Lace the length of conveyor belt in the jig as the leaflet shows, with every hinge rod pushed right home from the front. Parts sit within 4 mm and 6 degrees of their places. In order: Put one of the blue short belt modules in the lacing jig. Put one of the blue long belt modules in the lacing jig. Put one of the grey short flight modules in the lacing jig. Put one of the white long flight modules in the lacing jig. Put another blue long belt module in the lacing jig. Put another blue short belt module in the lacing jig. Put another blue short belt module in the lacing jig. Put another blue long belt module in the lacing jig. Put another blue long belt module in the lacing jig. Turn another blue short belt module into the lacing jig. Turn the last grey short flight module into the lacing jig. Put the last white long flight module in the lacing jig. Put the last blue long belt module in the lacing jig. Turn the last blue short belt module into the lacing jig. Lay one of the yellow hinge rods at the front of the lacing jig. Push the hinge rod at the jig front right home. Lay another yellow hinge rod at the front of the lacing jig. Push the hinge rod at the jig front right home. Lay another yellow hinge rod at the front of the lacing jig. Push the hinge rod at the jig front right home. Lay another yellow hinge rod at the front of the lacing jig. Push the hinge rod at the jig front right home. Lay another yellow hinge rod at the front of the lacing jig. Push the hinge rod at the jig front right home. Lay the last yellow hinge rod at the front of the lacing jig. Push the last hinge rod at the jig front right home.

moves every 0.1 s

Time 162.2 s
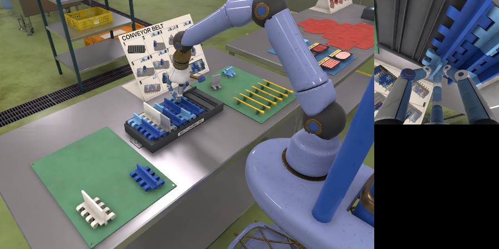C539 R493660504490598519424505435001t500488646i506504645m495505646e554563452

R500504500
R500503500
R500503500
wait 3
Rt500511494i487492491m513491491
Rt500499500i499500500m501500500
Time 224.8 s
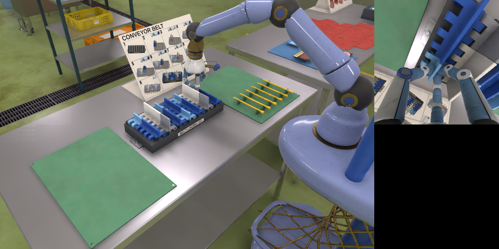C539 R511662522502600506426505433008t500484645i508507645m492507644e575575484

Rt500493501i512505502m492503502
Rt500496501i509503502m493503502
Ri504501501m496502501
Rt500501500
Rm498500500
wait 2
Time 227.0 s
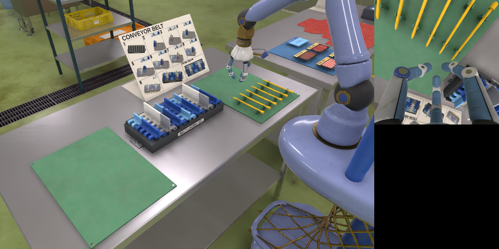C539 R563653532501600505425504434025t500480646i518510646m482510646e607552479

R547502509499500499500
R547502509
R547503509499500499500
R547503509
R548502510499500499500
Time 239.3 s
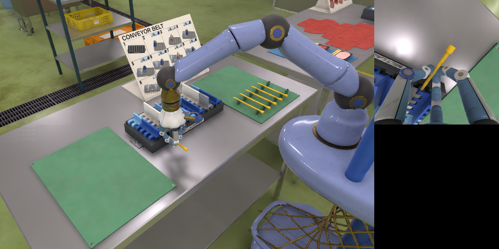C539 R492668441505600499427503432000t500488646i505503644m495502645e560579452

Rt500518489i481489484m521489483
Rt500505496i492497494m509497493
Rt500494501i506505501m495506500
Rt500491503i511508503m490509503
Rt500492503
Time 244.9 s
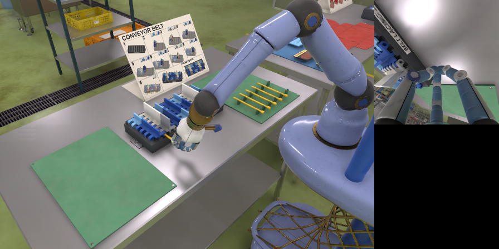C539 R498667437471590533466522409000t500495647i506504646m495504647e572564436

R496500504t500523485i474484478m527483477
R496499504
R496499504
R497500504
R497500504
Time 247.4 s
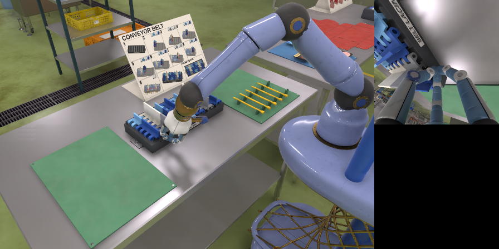C539 R488667448471590533466522409000t500496647i506504646m495504647e567568442

R497500504
R498500503
hold
R499499501t500517489i480487485m520487484
Rt500511494i487492492m513491491
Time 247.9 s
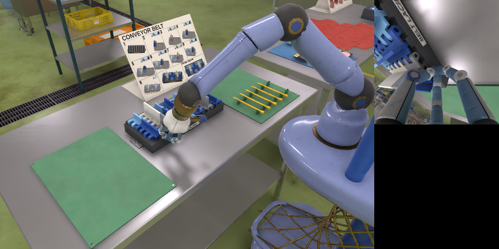C539 R487667449471590533466522409000t500496647i506504646m495505647e566569442

Rt500512493i486491490m514490490
Rt500516491i482489487m518488487
Rt500518489i479487484m521486484
R498500502t500520487i477486481m523485481
Rt500522486i475484479m526483478
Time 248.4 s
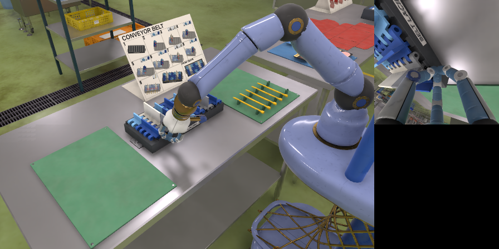C539 R487667449471590533466522409000t500496647i506504646m495505647e566569442

R498500503t500522485i474484478m526483477
hold
R498500503
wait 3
R504498497
R510497490
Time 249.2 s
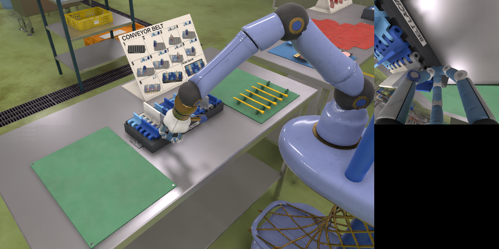C539 R488667448471590533466522409000t500496646i506504646m495505646e567569442

R519496485t500520487i476485481m524484481
R526494487t500521486i475484479m525483479
R533492499498502499500t500522485i474484478m526483477
R538491512497504498500
R541490522496506497500
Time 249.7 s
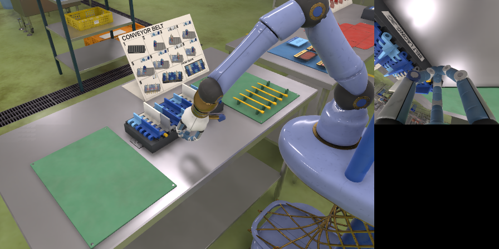C539 R504663448473591531463520409000t500496646i506504646m495505646e577559441

R541490526494508496500
R541491528494508496500
R541492529494508496500
R540493531494508495500
R538496533494508495500t500520487i476485481m524484480
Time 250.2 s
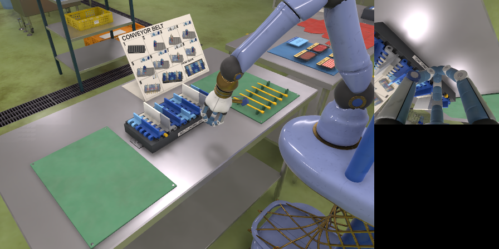C539 R527659463483595524451513414000t500496646i506504646m495505646e593549449

R537498534494508496500
R537499535494508496500t500521486i475485480m525484479
R535500535494508496500t500515490i481488485m519487485
R535500535494509496500t500504497i492494495m507494495
R535499535494508496500t500493500i504501500m495501500
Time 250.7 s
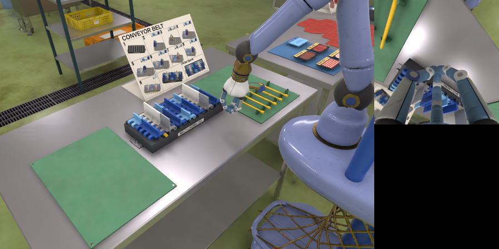C539 R547659482492599515439507421000t500494647i506504646m494504647e604545456

R536498535494508496500t500496500i502501500m498500500
R537499535494508496500t500493500i506503500m494503500
R537500535494508496500t500497500i502502500m497501500
R537500535494508496500t500493500i506504500m494504500
R536500534495507496500t500498500i502502500m497502500
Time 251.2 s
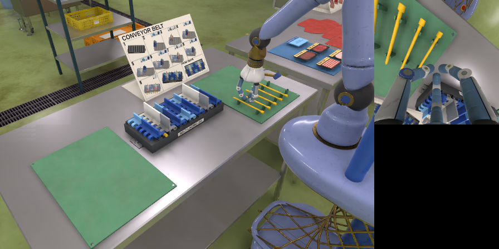C539 R567659501500600504428502431013t500485647i512507646m488507646e612544461

R537500534497505497500t500494500i506503500m494503500
R537500534t500498500i503501500m497501500
R536500534t500496500i504502500m496502500
R535500534
R535500533
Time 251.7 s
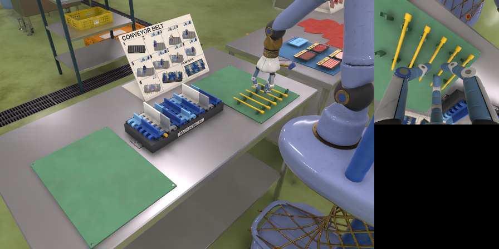C539 R587659519501600502426502433024t500480647i517510646m483510646e616545467

R535501532
R531505528
R526509524
R519513518
R513513513
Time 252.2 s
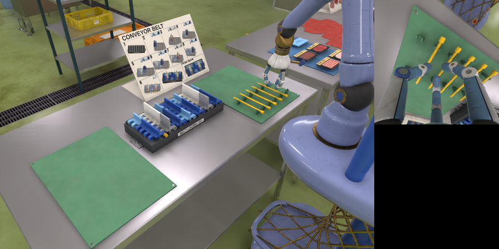C539 R601664532501600502426502433024t500480647i518510646m482510646e619548475

R509511508
R506508505
R503504503
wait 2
R500500499
hold
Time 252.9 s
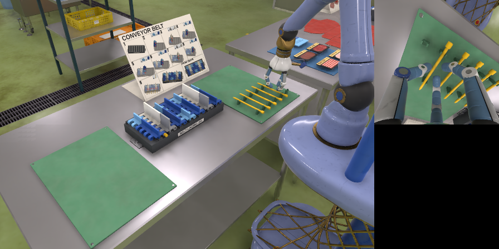C539 R603667534502600502426503433024t500480647i518510646m482510646e619549479

hold
R500503499
R500507497
R500510498
R500511499
R500509500
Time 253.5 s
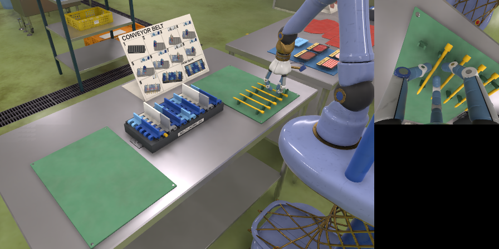C539 R603671533502600502426503433024t500480647i518510646m482510646e618550481

R500506500
R500503500
R500501500
hold
hold
Rt500505500i497498500m504498500
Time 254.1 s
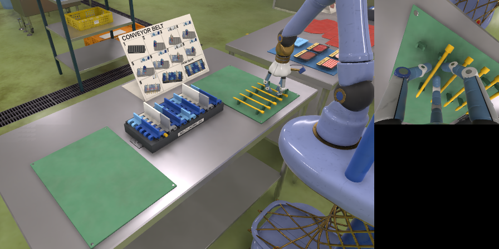C539 R603672533502600502426503433024t500480647i517510646m482510646e618551482

hold
Rt500505500i496498500m504498500
Rt500505500i496498500m504498500
Rt500505500i496498500m504498500
Rt500500499i496498500m504498500
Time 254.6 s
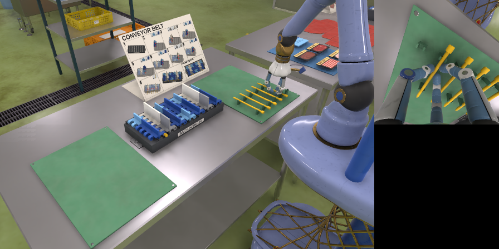C539 R603672534502600502426503433012t500487647i512507646m488507647e618551482

Rt500499499i496498500m504497500
Ri496497500m500499500
Ri496497500m499500500
Ri495497500
Ri499499499m502499499
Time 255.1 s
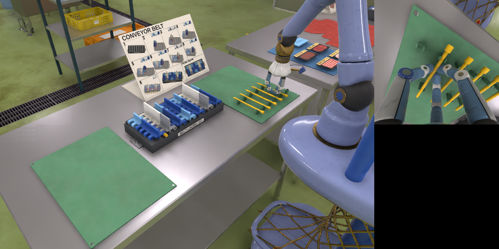C539 R603672533502600502426503433009t500484647i507505648m489506647e618551482

Rt500509496i490493493m512493494
Rt500518491i481488485m521488486
R500497500t500523487i476485480m524485481
R500492500t500521487m523486481
R500487500t500521487i477485481
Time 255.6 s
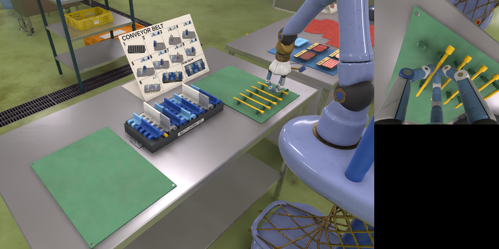C539 R603670533502600502426503433001t500487646i505504645m494504644e618550481

R499483498
R494483494t500520488i476485480
R487488486
R481494478
R477497473
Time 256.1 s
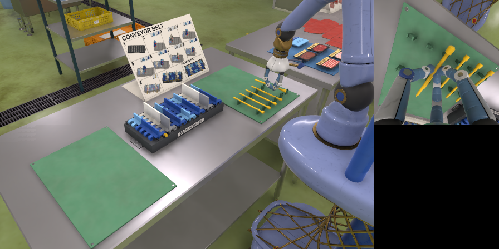C539 R597664526502600503426503433001t500487646i505504645m494504644e618547474

R474499469
R472500467
R471500466
R471500465
R471500465
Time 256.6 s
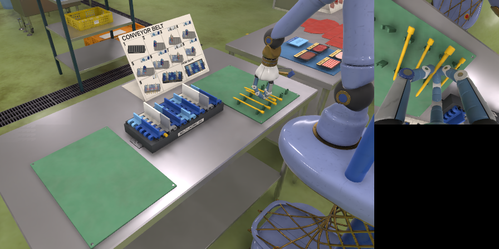C539 R582664508502600503426503433001t500487646i505504645m494504644e615545466

R471500465
R470500465
R470500466
R470500466
R469500467
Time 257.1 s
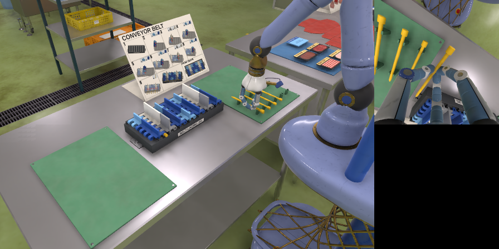C539 R567664490502600503426503433001t500487646i504504645m494504644e610545461

R468500469
R468501469
R467501469
R466501469
R466501469
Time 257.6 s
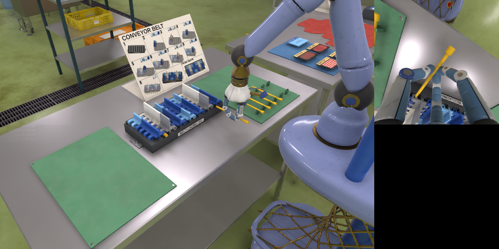C539 R547664471502600503426503433001t500487646i504503645m494504644e600547459

R467501469
R467501469e477509491
R467501468
R467501469
R467501471
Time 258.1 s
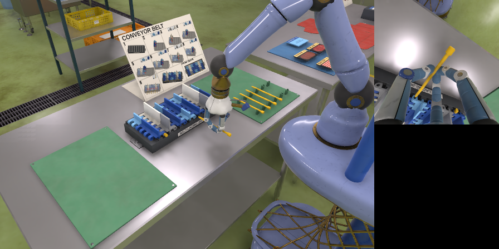C539 R529665454502600502426503433000t500487646i504503645m494503644e587553455

R470501473i477486481
R473501475
R477502478
R480503483
R483503486t500495502i501502502m498504503
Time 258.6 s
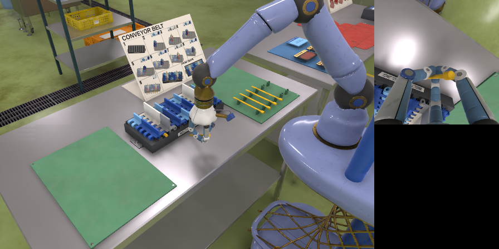C539 R516666442502600502426503433000t500491644i504501644m494500644e577560451

R506499504500500500500t500494503i499501502m501503503
Ri499501502
Rm504499500
Rt500509496i488494492m511495493
Rt500518491i478488483m521489484
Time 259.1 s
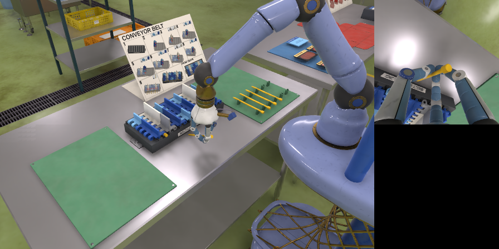C539 R518666444502600502426503433000t500489645i505501646m494501646e578559451

R501500500t500521488i472486477m527486478
R501502499t500496502i498501501m502501501
R503505499t500502499i491497495m508499496
R505507499t500497502i498501500m501503501
R506508499t500503501m503501500
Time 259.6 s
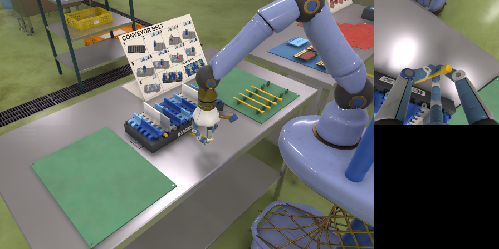C539 R520668444502600502426503433001t500489646i506502647m493502647e578559451

R505509498
R505510499499500500500t500505500
R505511499t500504499i495498498m505498498
R504510500t500511494i484491490m516492490
R504509500t500519488i475486480m525486480
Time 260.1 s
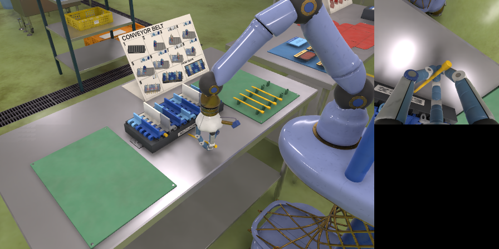C539 R522674443502600502426503433000t500493647i506503648m494502647e576560451

R503507500t500522485i470483474m530484475
R503505500
R501504500t500520487i471484476m528485477
Rt500513492i480489485m519490486
R500500500t500502498i495498495m504498496
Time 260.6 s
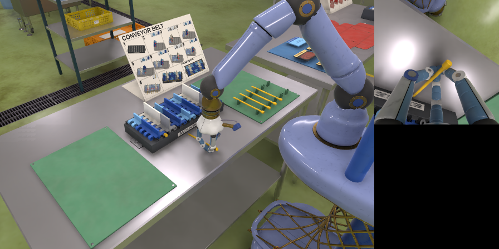C539 R523676443502600502426503433000t500493646i505503647m495502647e575561451

Rt500495501i504503499m496503500
Rm496503500
Ri503502500
hold
Rm499501500
